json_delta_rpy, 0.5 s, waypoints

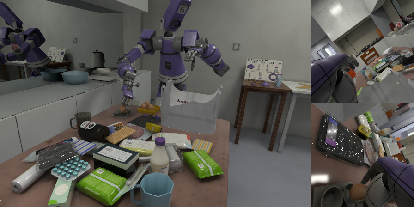R 662 -79 60, 29 -29 -91, 71 71 0, 22, tips 15 21 124, 16 72 125, 7 44 64, -10 42 57. L 529 283 336, 45 -4 -89, -89 7 -45, 96, tips 15 26 115, 21 -120 115, 4 -120 116, -13 -121 113. Base. Camera 1649 510 465, -89 -34 -31, -37 93 4

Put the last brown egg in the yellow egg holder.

{"right": {"position": {"x": -42.3, "y": 28.1, "z": 74.2}, "rotation": {"roll": 0.2, "pitch": 0.1, "yaw": -0.7}, "grip": 0.07, "thumb": {"thumb_x": 1.1, "thumb_y": 14.4, "thumb_z": -2.9}, "index": {"index_x": 1.5, "index_y": -14.0, "index_z": -3.1}, "middle": {"middle_x": 0.0, "middle_y": 1.0, "middle_z": -1.6}, "ring": {"ring_x": 0.0, "ring_y": 0.0, "ring_z": -0.1}}, "left": {"position": {"x": -0.2, "y": 0.0, "z": 0.0}, "thumb": {"thumb_x": 0.0, "thumb_y": 0.2, "thumb_z": -0.1}, "index": {"index_x": 0.1, "index_y": -0.8, "index_z": 0.1}, "middle": {"middle_x": 0.0, "middle_y": 0.1, "middle_z": 0.0}}, "base": {"forward": 0.0, "left": 0.1, "turn_left": 0.0}}
